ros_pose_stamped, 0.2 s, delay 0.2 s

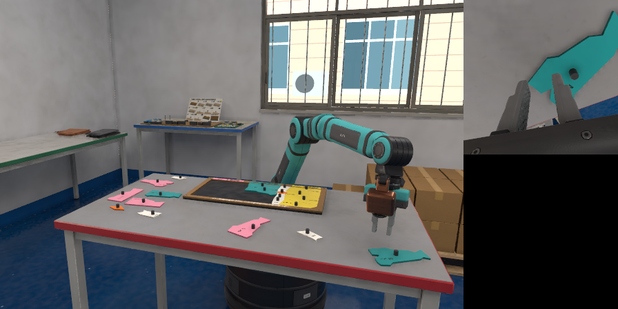R 853 460 61, 14 -5 -99, 26 97 -1, 28. Base. Camera 1852 340 477, -93 -31 -21, -31 95 0
pose: {position: {x: 0.8527, y: 0.4601, z: 0.0614}, orientation: {x: 0.131, y: 0.989, z: -0.015, w: 0.074}}
gripper: {position: 0.0276}
base: {forward: 0.0000, left: 0.0000, turn_left: 0.000}

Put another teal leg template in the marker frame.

pose: {position: {x: 0.8866, y: 0.4968, z: 0.0515}, orientation: {x: 0.131, y: 0.988, z: -0.012, w: 0.084}}
